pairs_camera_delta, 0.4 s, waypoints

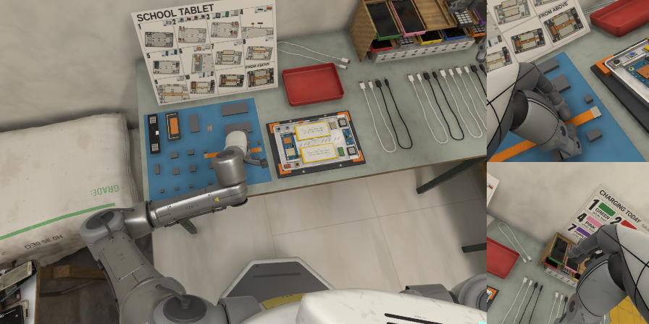R 436 -255 618, 1 36 93, -6 -93 36, 104, tips 9 -10 133, 25 112 135, 7 113 135, -11 113 131. L 16 -37 1035, 25 27 93, 12 94 -31, 0, tips 18 -39 122, 19 -61 124, 7 -47 77, -11 -43 68. Base. Camera 956, -1 -36 -93

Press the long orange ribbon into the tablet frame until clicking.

R: position x=+0 y=+0 z=+0 rotation rx=+0.1 ry=+0.0 rz=+0.0 | L: position x=+0 y=-1 z=-3 rotation rx=-0.1 ry=+0.2 rz=-0.5 thumb thumb_x=+0 thumb_y=-2 thumb_z=-1 index index_x=+0 index_y=+3 index_z=-1 middle middle_x=+0 middle_y=+0 middle_z=-2 ring ring_x=+0 ring_y=-1 ring_z=-2 | base forward=+0 left=+0 turn_left=+0.0
